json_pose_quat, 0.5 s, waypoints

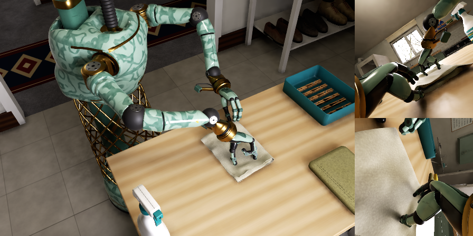R 569 -228 793, 24 -36 -90, 83 56 0, 36, tips 12 6 104, 12 73 105, 5 36 62. L 500 -80 810, 33 -64 -69, -63 40 -67, 25, tips 13 -20 105, 20 -58 105, 6 -58 105. Camera 591 -831 1626, -25 63 -73, 95 31 -6
{"right": {"position": [0.569, -0.228, 0.793], "rotation": [0.196, 0.455, 0.862, -0.105], "gripper": 0.036, "thumb": [0.012, 0.006, 0.104], "index": [0.012, 0.073, 0.105], "middle": [0.005, 0.036, 0.062]}, "left": {"position": [0.500, -0.080, 0.810], "rotation": [0.016, -0.382, 0.837, -0.391], "gripper": 0.025, "thumb": [0.013, -0.020, 0.105], "index": [0.020, -0.058, 0.105], "middle": [0.006, -0.058, 0.105]}}

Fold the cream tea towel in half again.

{"right": {"position": [0.569, -0.228, 0.791], "rotation": [0.195, 0.455, 0.863, -0.107], "gripper": 0.037, "thumb": [0.013, 0.006, 0.105]}, "left": {"position": [0.515, -0.092, 0.810], "rotation": [0.017, -0.382, 0.837, -0.390], "index": [0.020, -0.059, 0.105], "middle": [0.005, -0.058, 0.106]}}
